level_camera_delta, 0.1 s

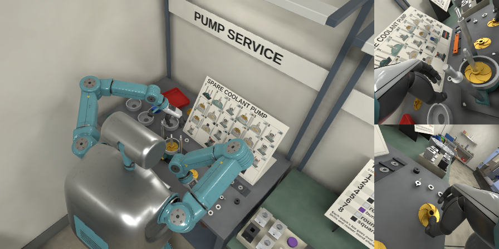R 85 1215 603, 11 99 9, 61 0 -79, 25, tips 17 19 107, 17 74 107, 6 43 74. L -35 1127 962, 0 100 0, -100 0 6, 36, tips 15 -22 124, 24 -73 125, 6 -74 125. Base. Camera 1240, 2 76 65, 100 -3 0

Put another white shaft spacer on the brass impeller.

R500500500500500500501t500500500i500500500m500500499 L517517494500519500504t500503500i501498500m500499500 B500500500
